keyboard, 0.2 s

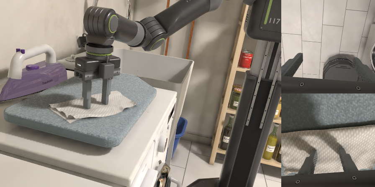R -88 274 674, 1 100 0, 71 -1 70, 48. L 609 252 383, 0 100 0, -96 0 28, 110. Camera 334, 4 33 94, 99 -11 0

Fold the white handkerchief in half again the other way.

R> a1 f2
